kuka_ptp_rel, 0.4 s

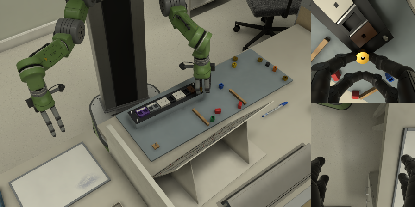R joints 35 -20 73 56 127 138 77, 407 -428 92, 0 0 -100, 97 25 0, 126, tips 18 -74 147, 18 74 147, -18 74 147, -18 -74 147. L joints -4 -31 80 54 35 -123 12, 468 199 68, 7 12 -99, -84 55 0, 17, tips 18 16 146, 18 -17 146, -18 -6 144, -18 5 144. Torso joints 677. Base. Camera 1370 -361 1129, -63 24 -74, 37 93 -2

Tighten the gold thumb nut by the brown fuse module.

L: PTP_REL {A1 0.67, A2 -0.19, A3 -1.21, A4 1.90, A5 0.88, A6 1.41, A7 -15.00}
L: GRIP(19.9)
L: SET_thumb({thumb_x 0.4, thumb_y 11.6, thumb_z 3.6})
L: SET_index({index_x 0.0, index_y -18.2, index_z 6.1})
L: SET_middle({middle_x 0.0, middle_y -12.5, middle_z 4.7})
L: SET_ring({ring_x 0.0, ring_y 12.4, ring_z 4.7})
